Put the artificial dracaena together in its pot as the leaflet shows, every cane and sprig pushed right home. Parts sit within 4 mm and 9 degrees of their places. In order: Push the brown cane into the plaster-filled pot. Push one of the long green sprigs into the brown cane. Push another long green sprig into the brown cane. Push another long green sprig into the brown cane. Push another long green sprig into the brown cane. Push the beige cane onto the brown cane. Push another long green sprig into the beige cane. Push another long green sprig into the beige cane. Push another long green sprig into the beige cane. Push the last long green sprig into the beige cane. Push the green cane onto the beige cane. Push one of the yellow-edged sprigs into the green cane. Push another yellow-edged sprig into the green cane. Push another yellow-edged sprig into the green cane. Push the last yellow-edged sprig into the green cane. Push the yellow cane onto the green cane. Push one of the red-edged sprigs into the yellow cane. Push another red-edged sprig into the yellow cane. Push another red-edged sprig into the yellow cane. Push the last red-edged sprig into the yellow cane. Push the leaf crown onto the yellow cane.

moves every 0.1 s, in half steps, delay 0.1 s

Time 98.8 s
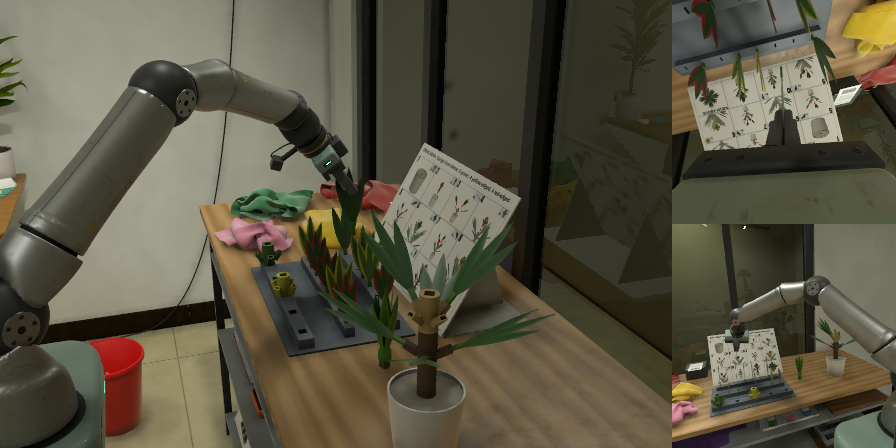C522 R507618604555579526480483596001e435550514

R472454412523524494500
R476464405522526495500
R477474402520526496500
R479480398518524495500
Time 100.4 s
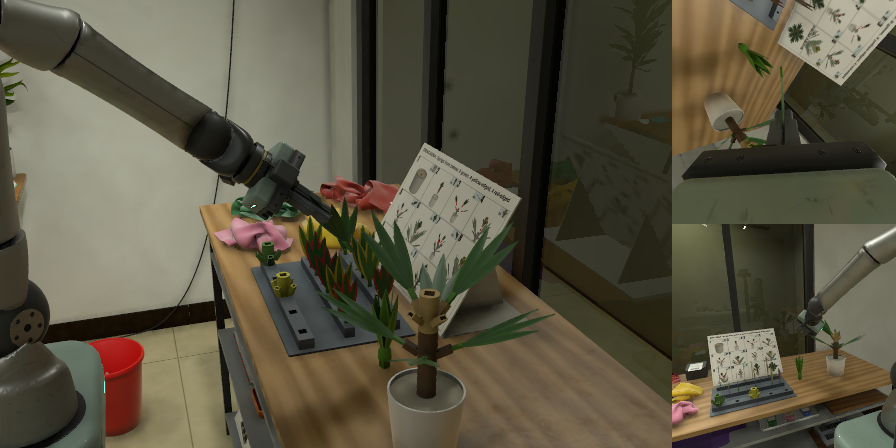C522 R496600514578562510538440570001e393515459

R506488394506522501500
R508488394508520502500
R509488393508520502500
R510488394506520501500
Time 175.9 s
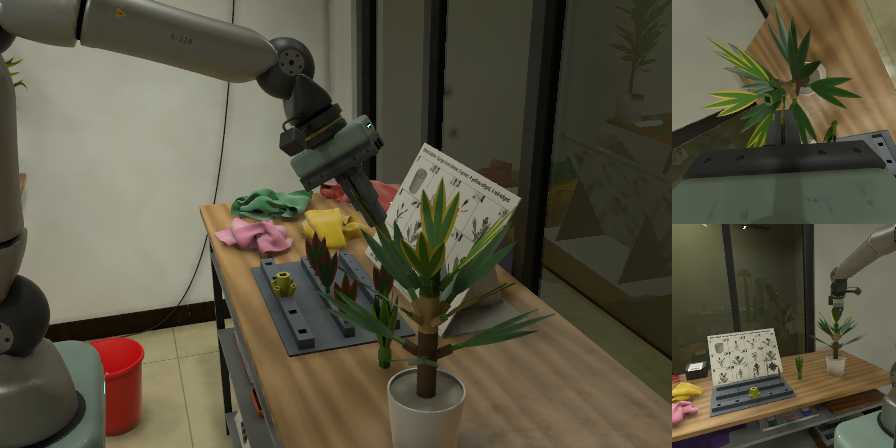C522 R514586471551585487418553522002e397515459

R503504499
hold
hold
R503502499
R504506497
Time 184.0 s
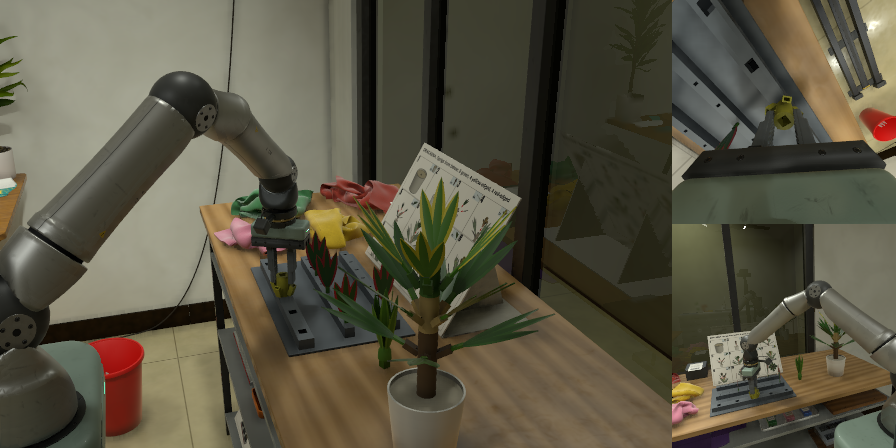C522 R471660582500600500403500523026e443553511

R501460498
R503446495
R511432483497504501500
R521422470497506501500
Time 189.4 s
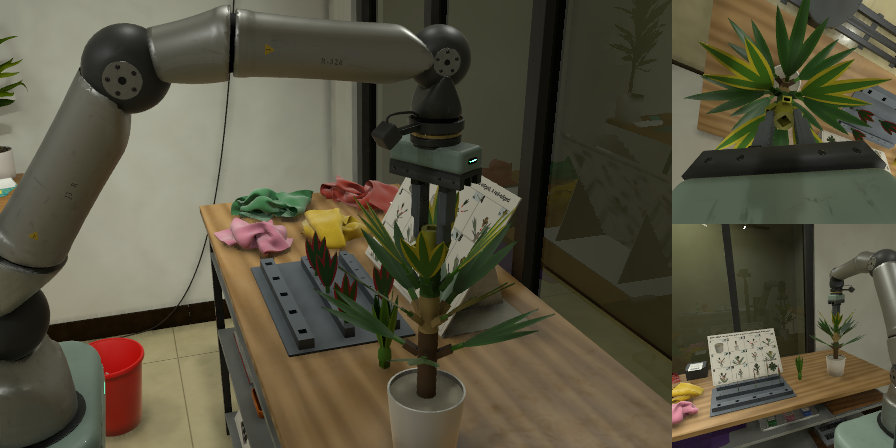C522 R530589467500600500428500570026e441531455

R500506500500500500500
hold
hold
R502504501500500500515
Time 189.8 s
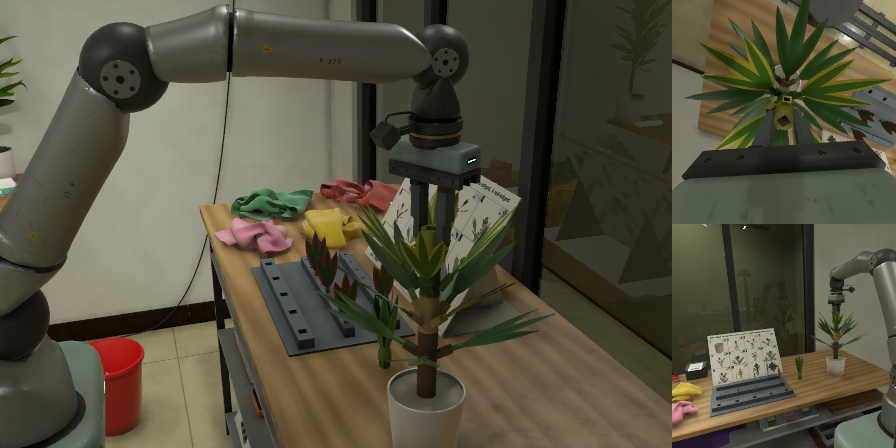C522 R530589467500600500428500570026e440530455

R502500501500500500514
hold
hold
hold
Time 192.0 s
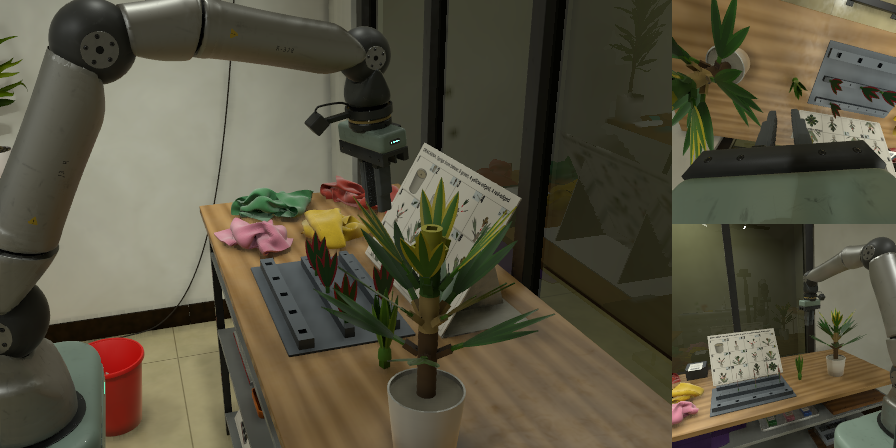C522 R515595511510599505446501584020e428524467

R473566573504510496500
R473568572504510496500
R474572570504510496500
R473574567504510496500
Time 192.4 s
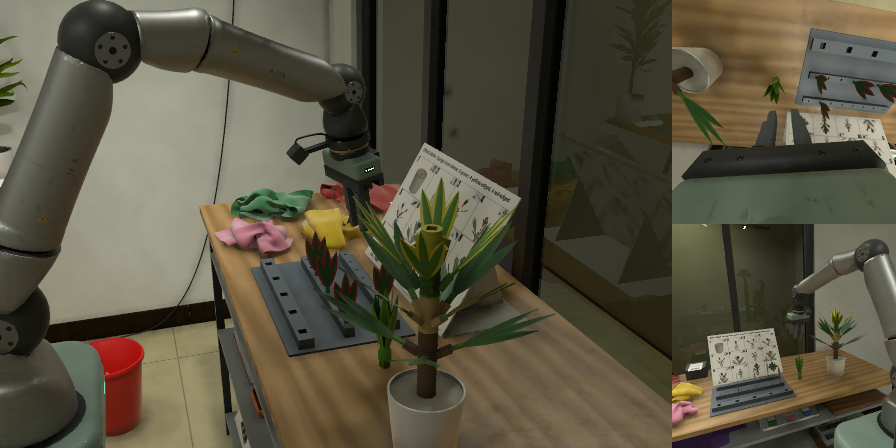C522 R509610527514599507453500588020e429525472

R472574564504512496500
R472576562504512496500
R473578558504512496500
R477576551504512493500
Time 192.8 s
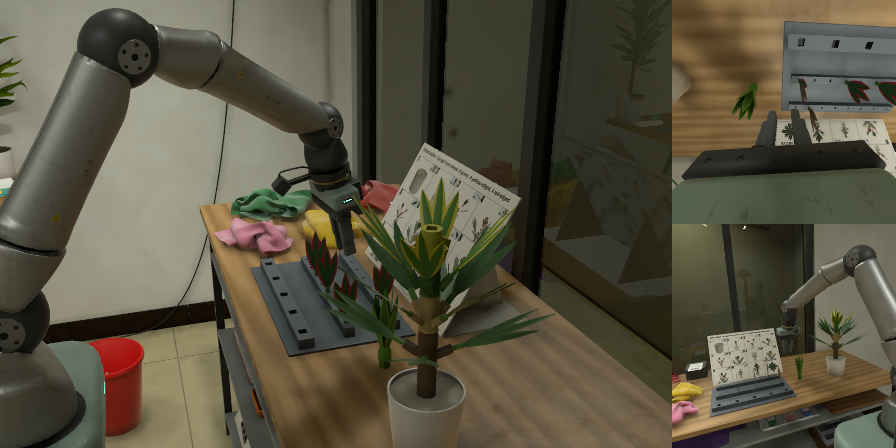C522 R502627541518598509461499592020e432528480

R480566541502512492500
R485552530501512494500
R493534519500510496500
R497520510500506496500
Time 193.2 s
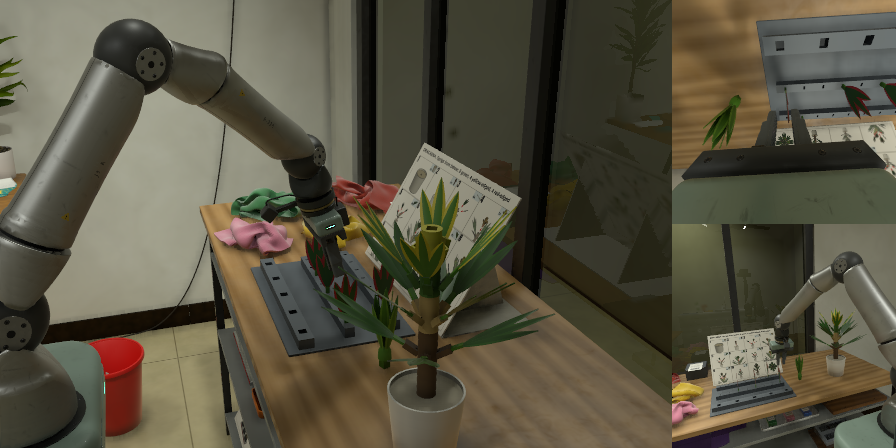C522 R499640549524597508470500595020e433533490

R498508504
hold
hold
hold
R502510501
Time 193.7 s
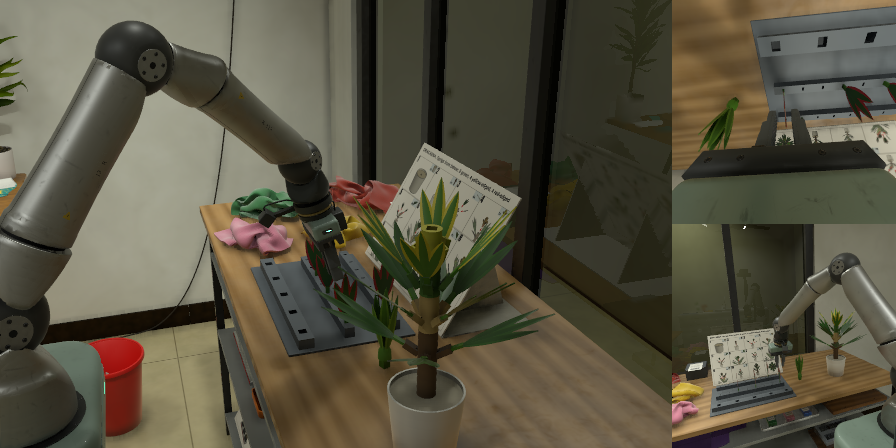C522 R498642550525596507471500596020e433533492

R506522501
R512540504
R514556503500502500500
R516566504
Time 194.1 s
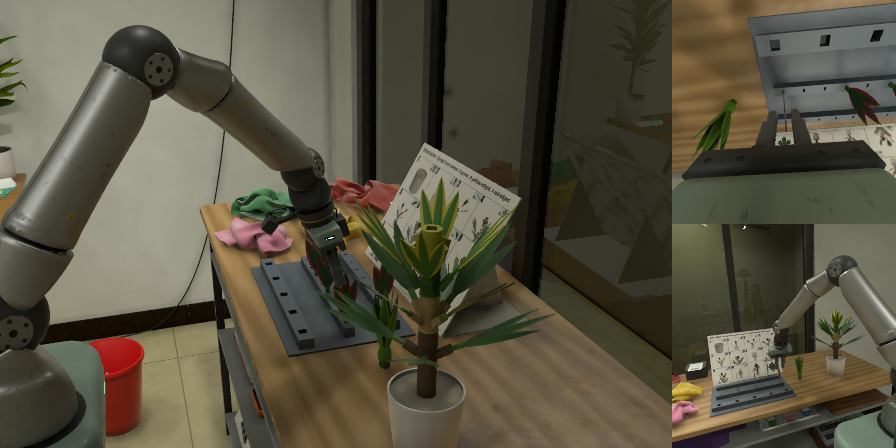C522 R500647551525597507471500596020e435536494

R515562505
R511546505
R508528502
R504512500
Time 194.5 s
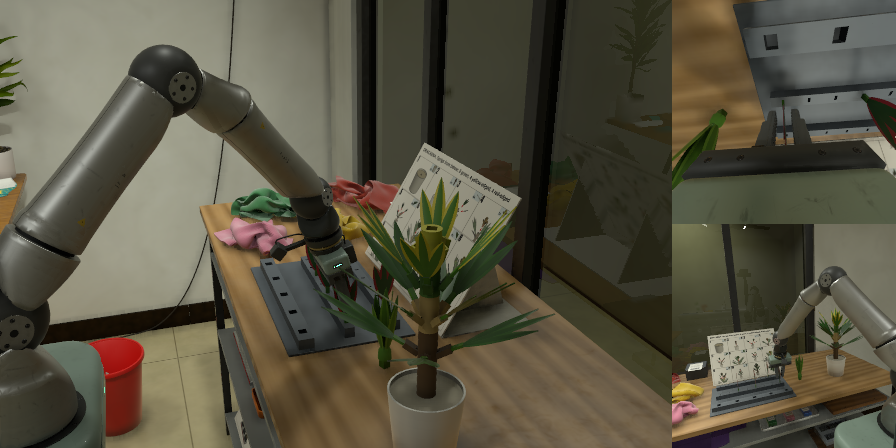C522 R503660552525597507472500596020e441543499

hold
hold
R500498500500500500480
R500500500
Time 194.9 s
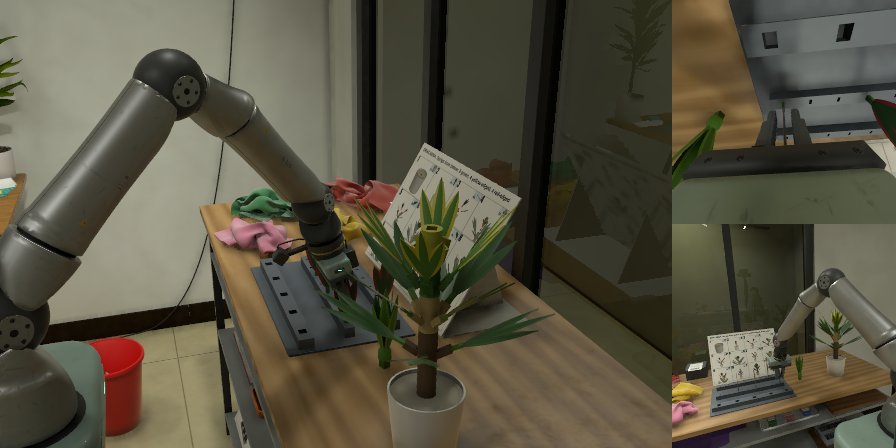C522 R503661552525597507472500596020e442544500

hold
hold
hold
hold
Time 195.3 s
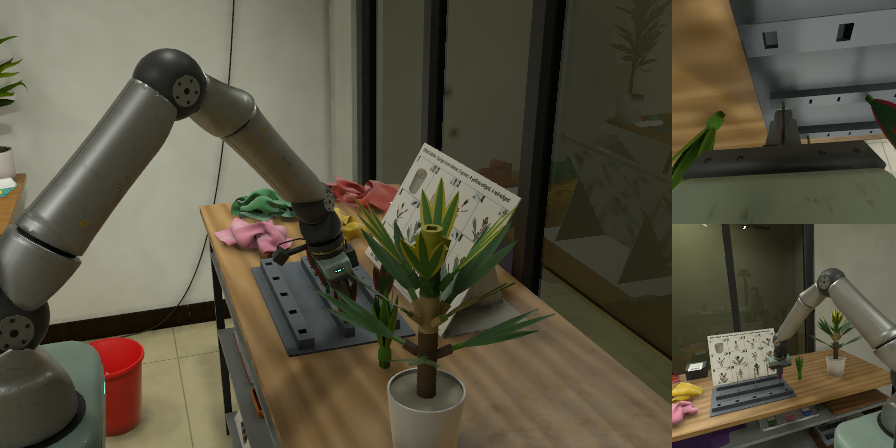C522 R503661552525597507472500596002e442544500

hold
R500490500e504496487
R500476500e500490482
R500458500501500503500e492480480
R499444497503500504500
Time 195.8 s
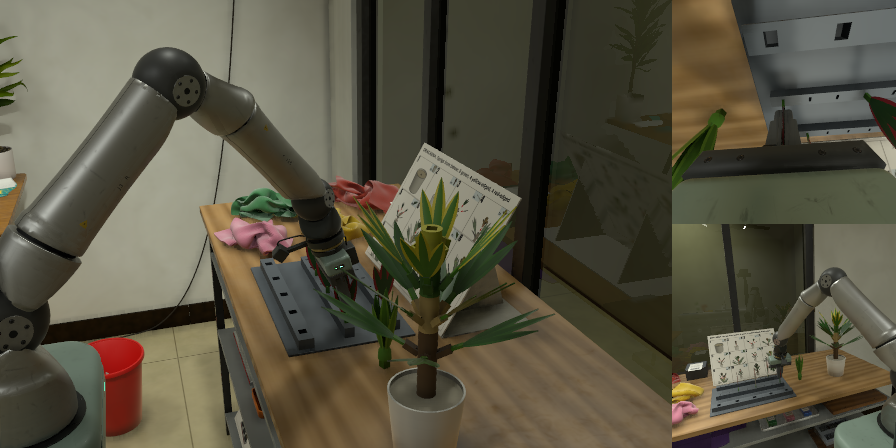C522 R503659552525596507472500596002e442542498

R502426487504500504500
R504410478504498504500
R510402467504496504500
R511402459505498503500
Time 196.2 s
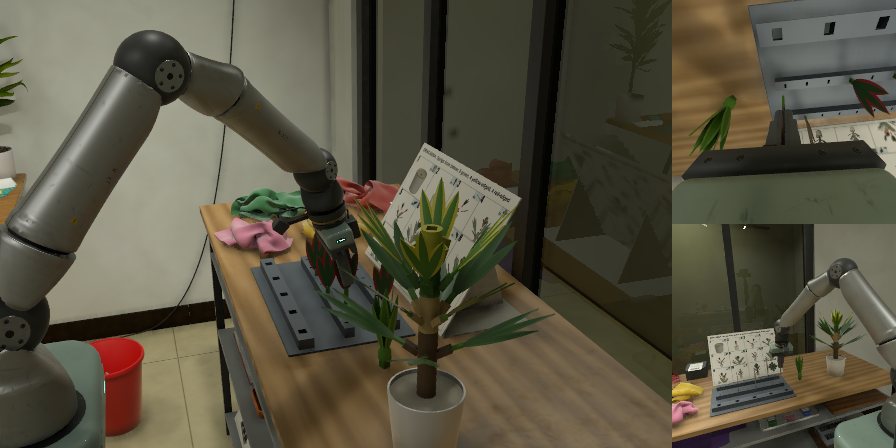C522 R504643549523597510471497596002e438535490

R513404451507498504500
R515406447507496504500
R519408444505496503500
R519412440505496503500
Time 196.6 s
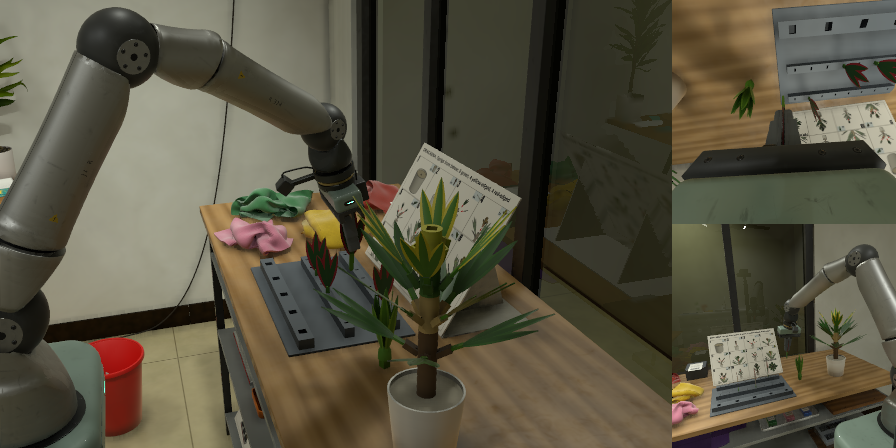C522 R507621538520597515469491595002e431527477

R520414436505496503500
R522416433507496504500
R523420431507494504500
R525424427506494501500
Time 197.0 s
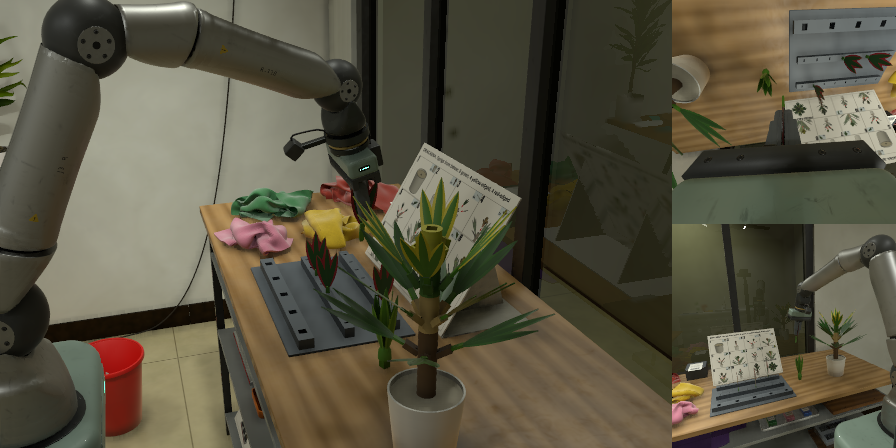C522 R511602524518596521466486593002e425523468

R527428424506494501500
R528430420507494504500
R530436417507496504500
R531442415508496502500
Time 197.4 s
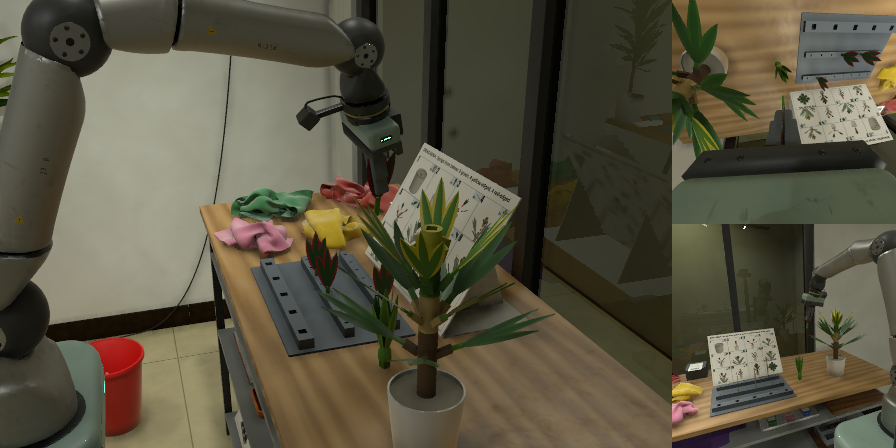C522 R517585508515595527462481591002e423522461

R533446411510494503500
R536454409510492503500
R537466407510494503500
R538474405508494502500
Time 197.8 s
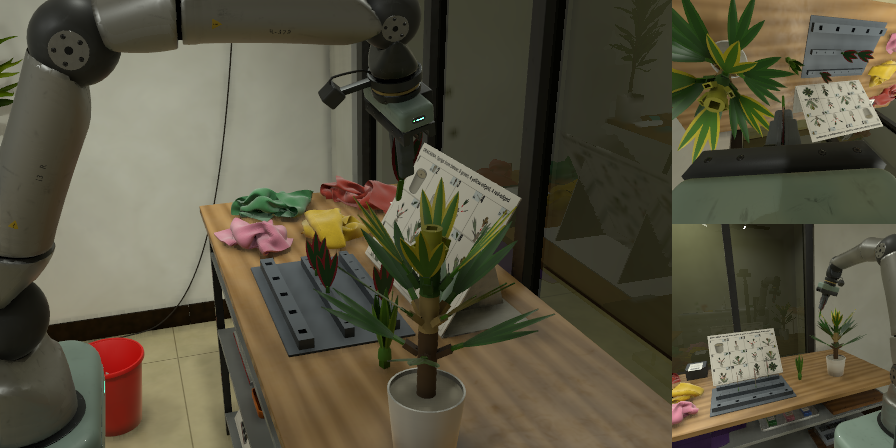C522 R524573488512593534458474587002e428523455

R540486401509492504500
R541500404509492504500
R537516416509494504500
R528530436507496504500
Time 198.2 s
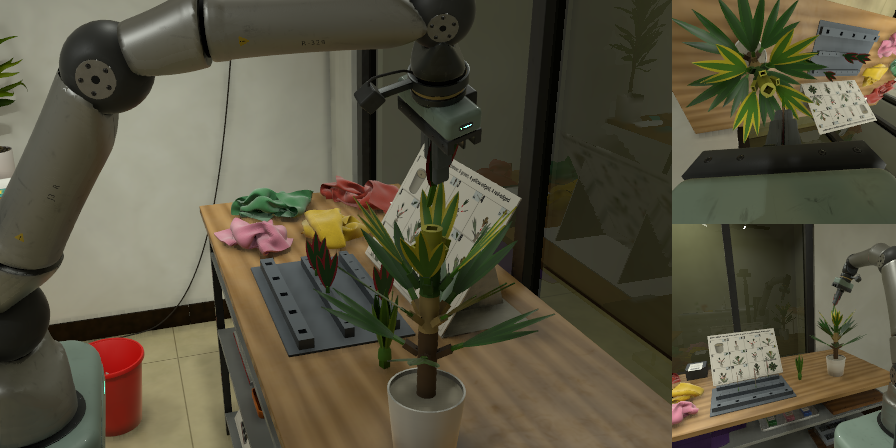C522 R533569466508591541454467583002e439530446

R516536463505496503500
R504534487
R499526502
R498514504
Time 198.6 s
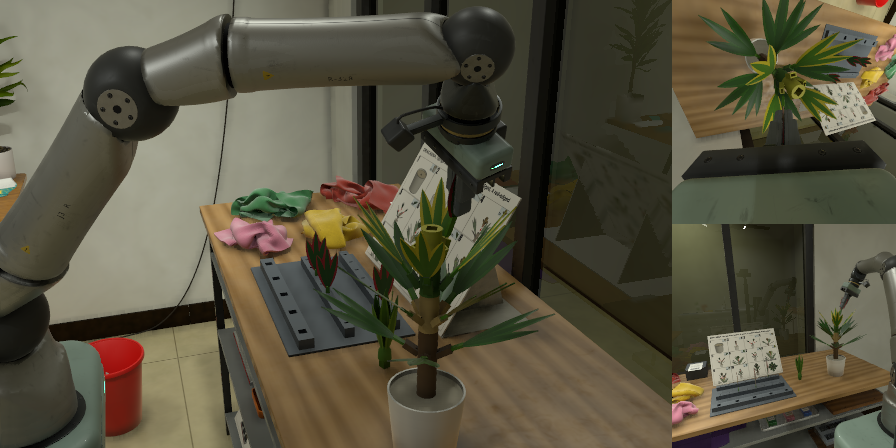C522 R537576457504589545453462580002e445535441

R499506502
hold
hold
hold
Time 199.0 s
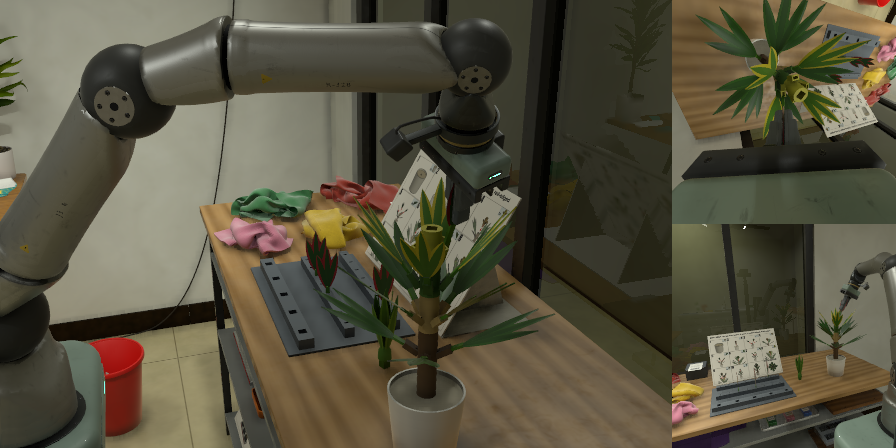C522 R537578458505589544453463580002e445535441

R499502502
R499504502499500502500
R496508503
R496510503
R498508504
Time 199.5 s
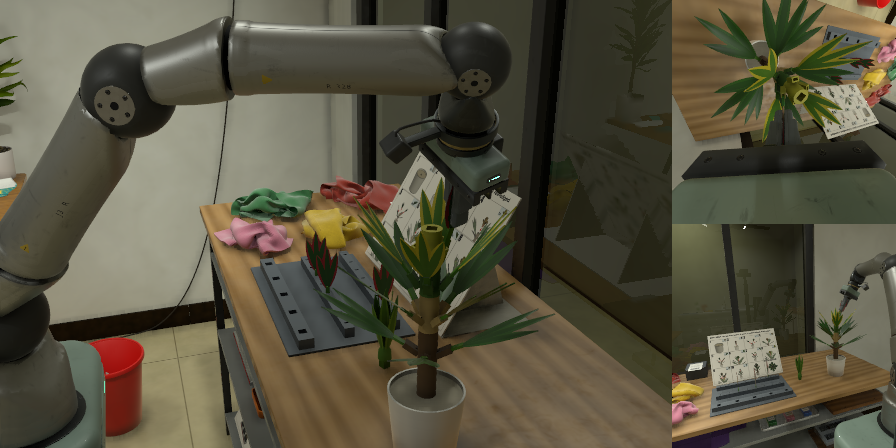C522 R536580458504590544453463580002e445534442

R500508504
R498510504
R496510503
R498510504
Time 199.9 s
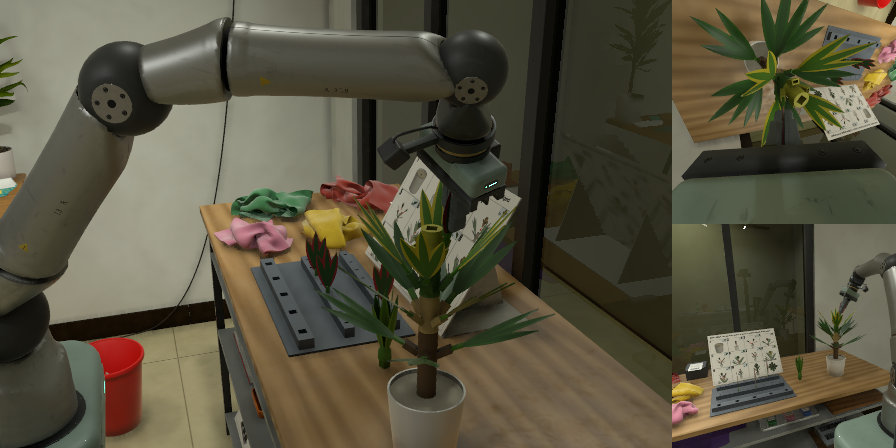C522 R536582459504590544453463580002e444534442

R498508504
R498508504
R498508504
R499508502
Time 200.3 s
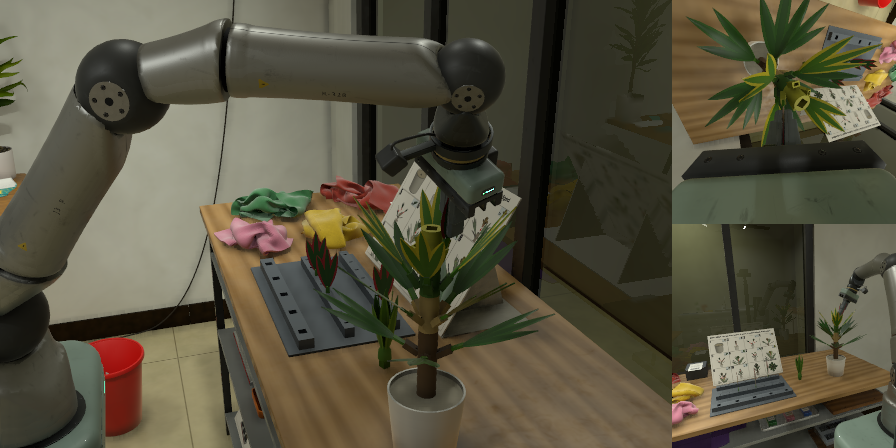C522 R536584460504590544453463580002e443533442

hold
hold
R500504500499498502500
hold
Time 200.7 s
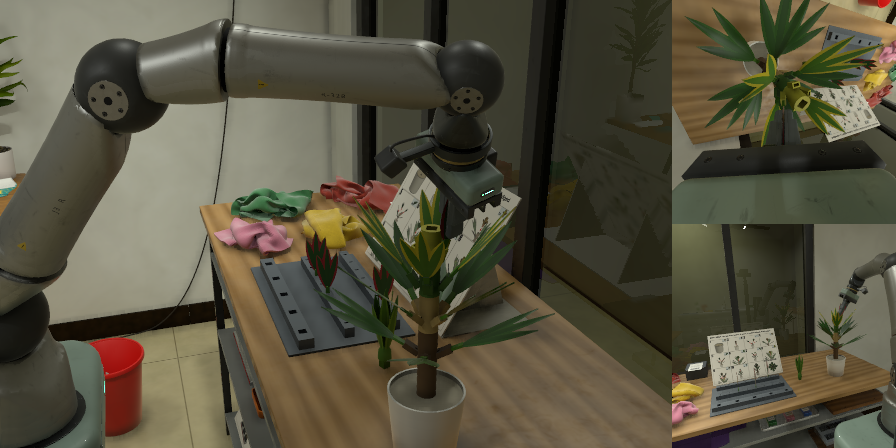C522 R535584460504590544453462580002e443533442

hold
R500502500500500500524
R500500500
hold
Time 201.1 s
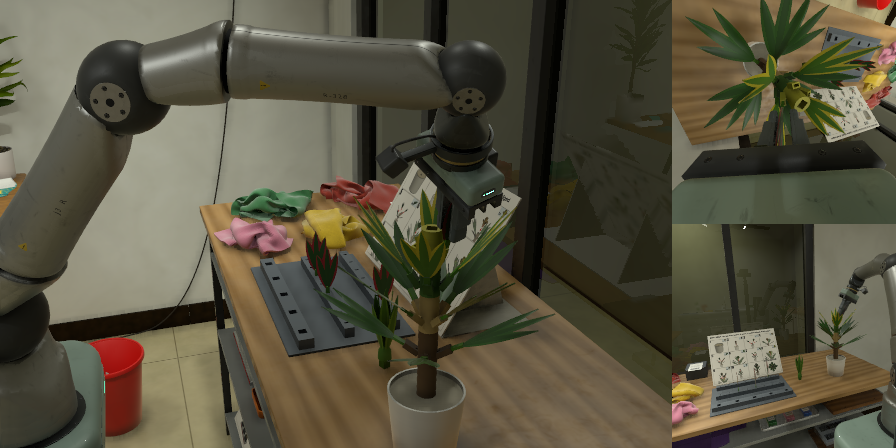C522 R535584460503590544453462580026e444534442

hold
hold
hold
R500490496
R499478488
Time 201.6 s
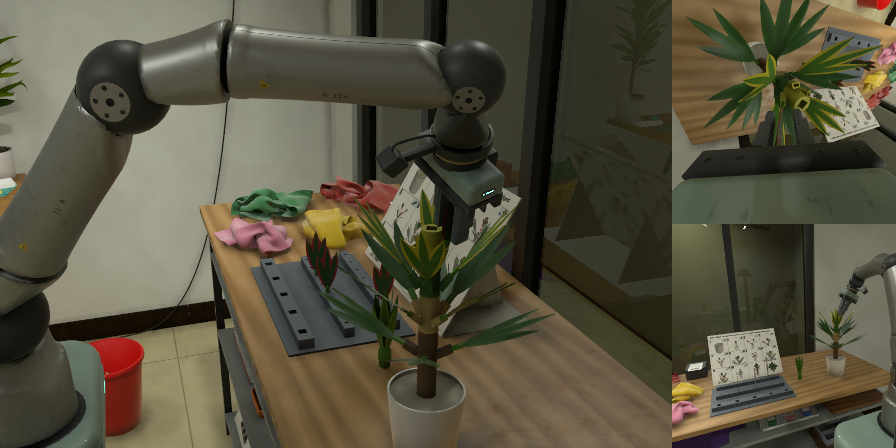C522 R535584460503590544453462580026e443534442

R499460479
R498448472
R499440470
R499440470
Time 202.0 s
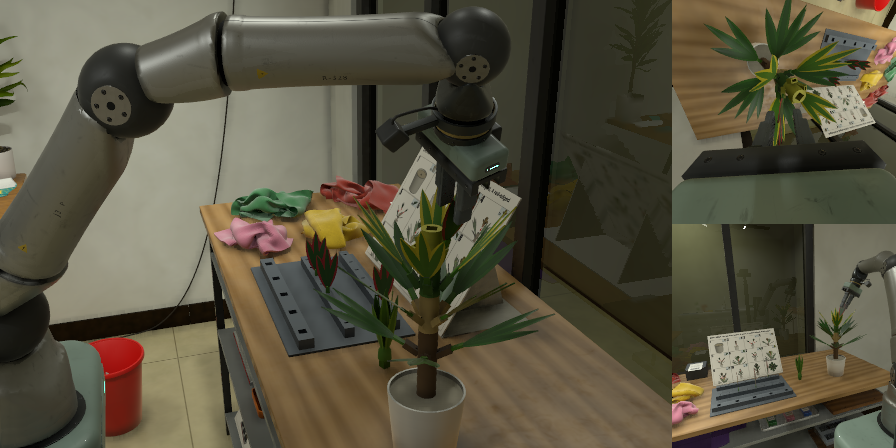C522 R535574455503590544453462580026e444534441

R495454482499502497500
R492470498499504493500
R485486526496506489500
R480502550497506487500
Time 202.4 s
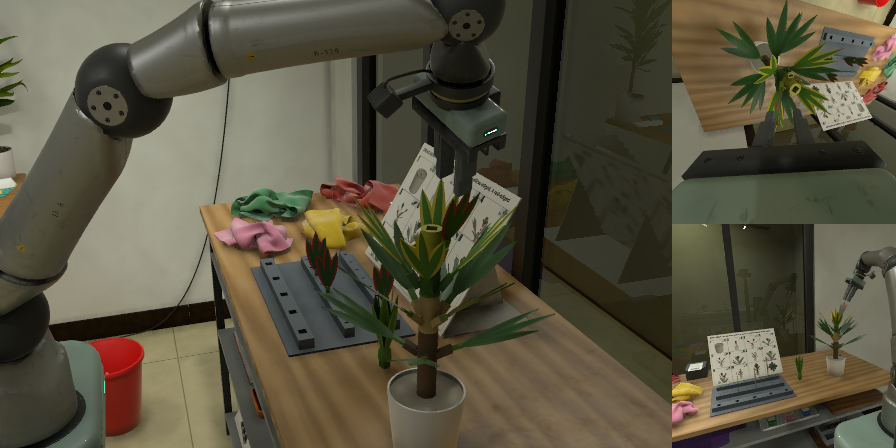C522 R534565452508590543453465581026e444534440

R470514574497506487500
R466524586495508487494
R465530592495508487500
R466534595496506489500
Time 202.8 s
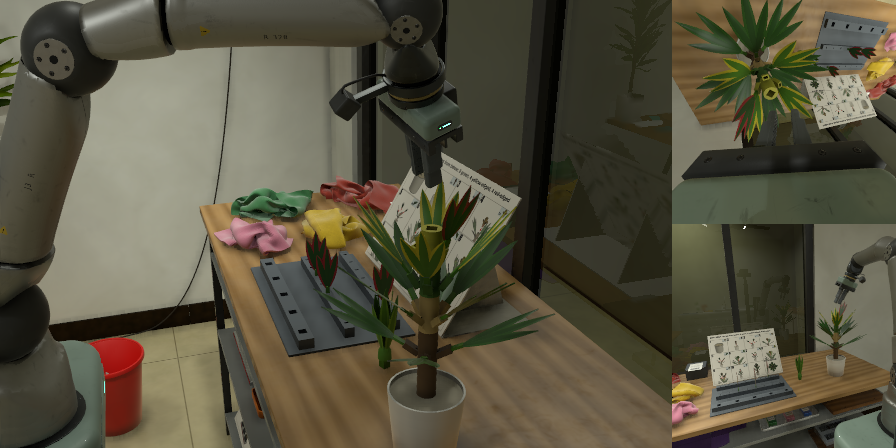C522 R527569469519590540455472584020e428524448

R467538593498506490500
R468542591498506490500
R467542589496506489500
R469544590495504491500
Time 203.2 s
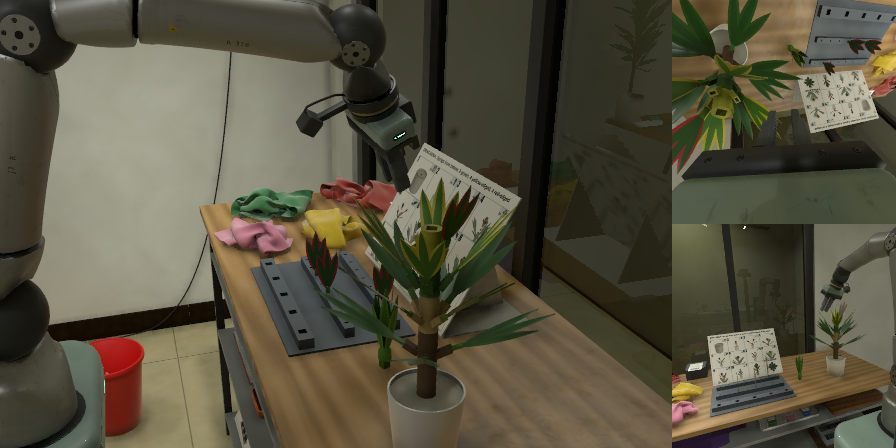C522 R520578490528589537457477587020e416519455

R469544590497504492500
R469544590498506490500
R469546590498506490500
R469548590498504490500
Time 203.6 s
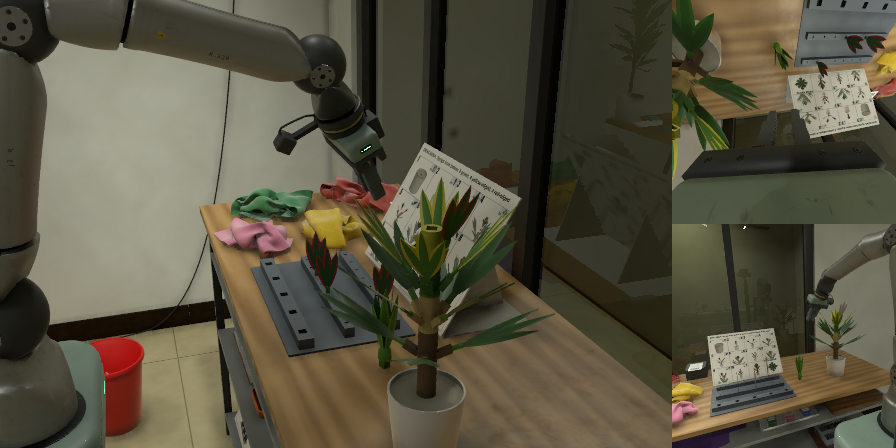C522 R513588510536587534459482589020e409517460

R469550590497504492500
R468550587497504492500
R468550587498504490500
R468550587500506491500
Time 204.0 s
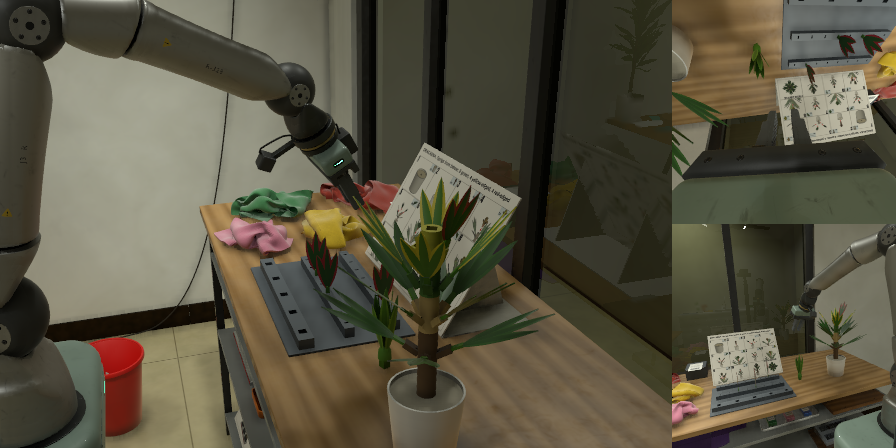C522 R506599529542585531460487591020e410518464

R468550587500506491500
R469552585498504490500
R468552587498504490500
R466552586498506490500e519520561
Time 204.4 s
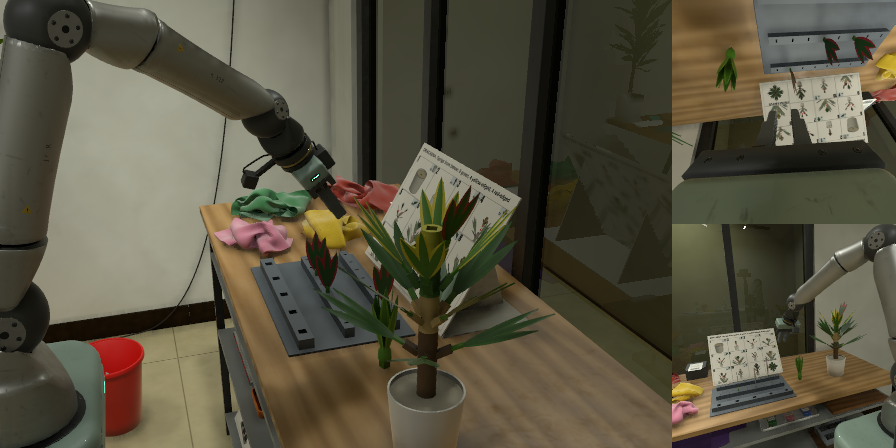C522 R499610549549582529463490592020e414520473

R467552584500506491500e514522567
R468552582500506491500
R466552586498504490500
R467554584498504490500
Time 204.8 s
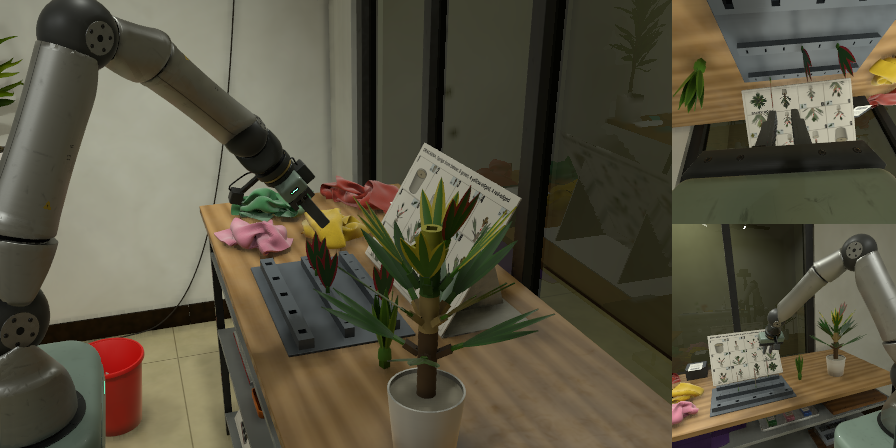C522 R491622568556579526466494594020e417525488

R466554582498506490500
R465554583500506491500
R466554582501504489500
R468554578499504488500
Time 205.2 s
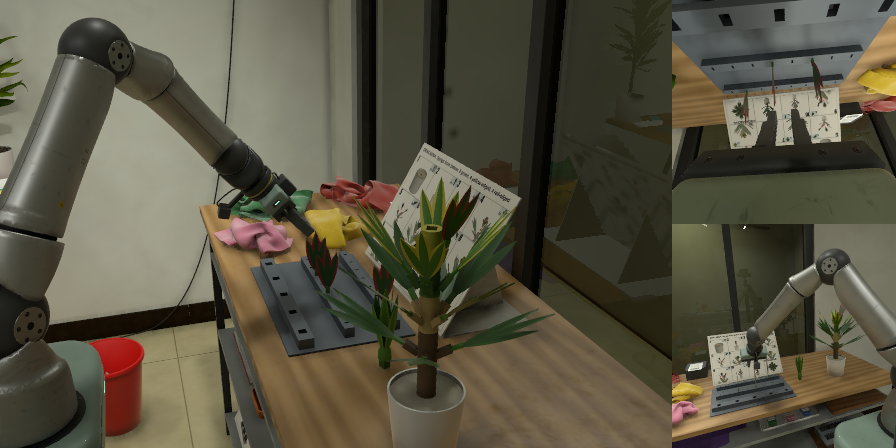C522 R484634586562575523469497595020e415533507

R473548569498504490500
R482540554
R492528534500502496500
R498518521
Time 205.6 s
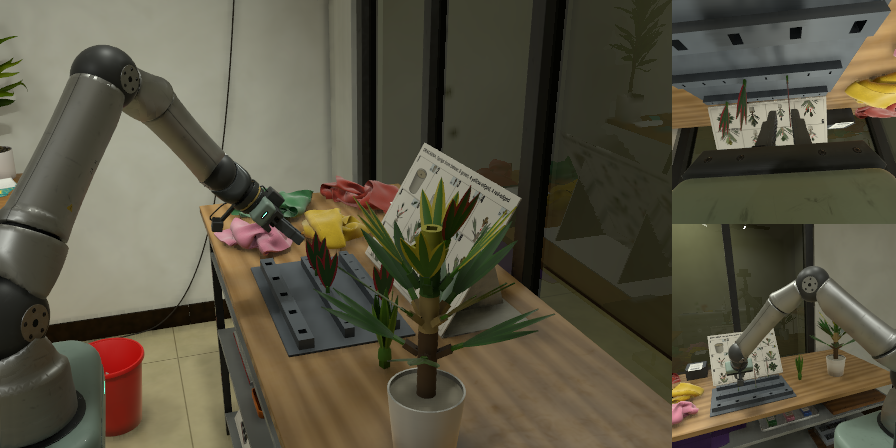C522 R479644600567571520472500596020e412545522

R501510512
hold
hold
hold
R504504500
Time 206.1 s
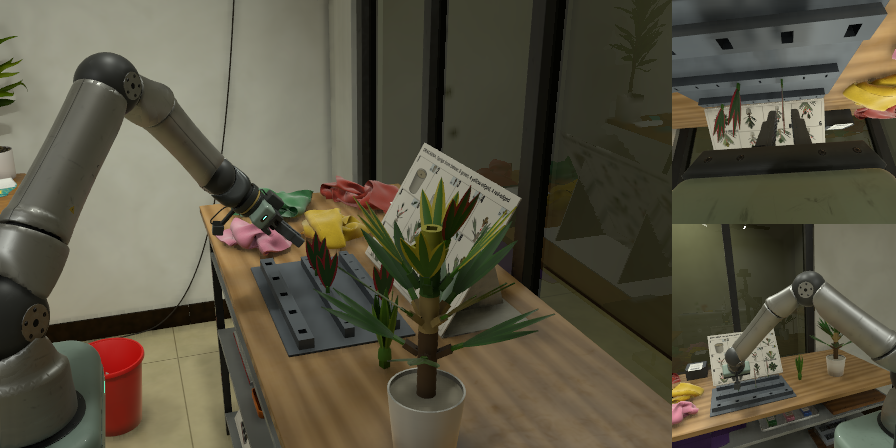C522 R479646602568571520472500596020e412548525

R512512504
R523524507
R531532509
R536536509
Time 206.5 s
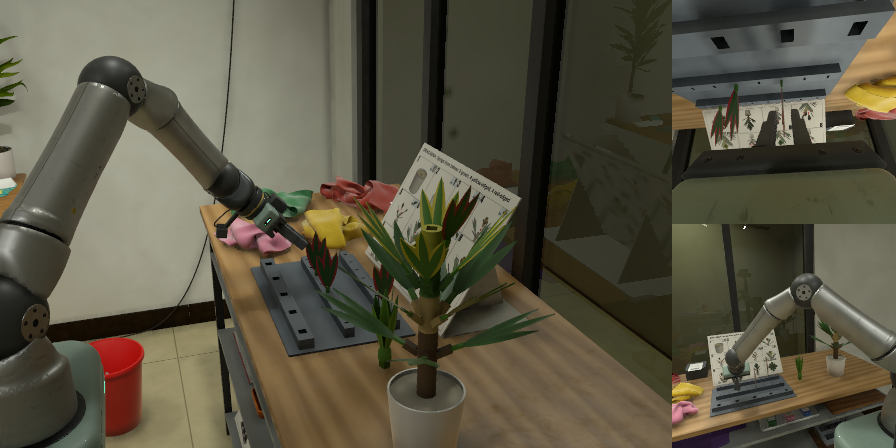C522 R481649603568571520472500596020e414550527

R533534510
R523526507
R513514504
R506506501
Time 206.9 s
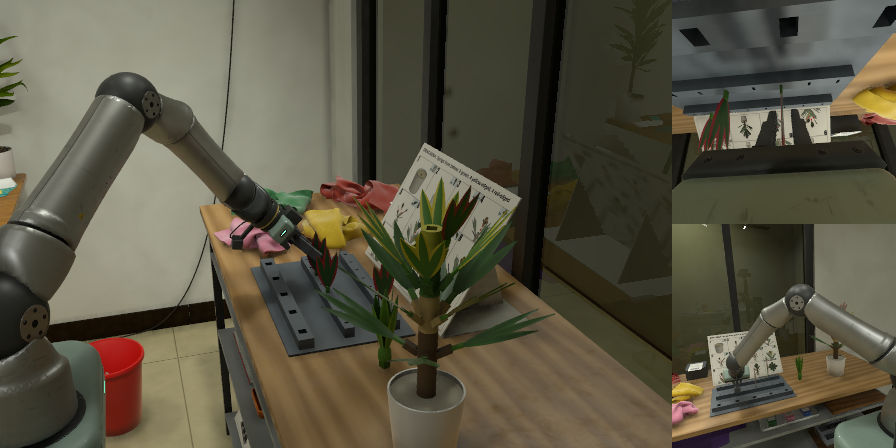C522 R488656605568571520472500596020e417557531

hold
hold
R500500500500500500480
hold
